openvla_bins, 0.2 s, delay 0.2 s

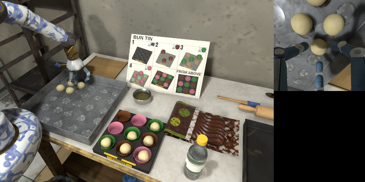R -330 -60 1099, 3 77 64, 37 -60 71, 54, tips 0 -35 146, 30 17 146, -30 17 146. Base. Camera 706, -3 -76 -64

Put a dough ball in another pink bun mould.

128 132 131 127 128 129 97 128 128 128 128 128 128 128 128 128 128 128 128
